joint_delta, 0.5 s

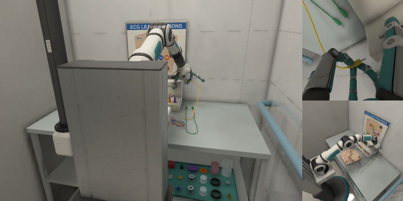R joints 4 60 54 -25 48 14, 854 -134 168, 32 -34 -88, 94 0 35, 12, tips 0 -10 130, 106 -35 135, 11 15 137, -7 13 132, -105 -34 135. Torso joints 753. Base. Camera -580 -215 570, 91 23 -35, 23 -97 -3

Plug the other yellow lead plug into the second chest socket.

R492490522493493515488t500507495i506498495m498498500r504489491l495498496 B500500500
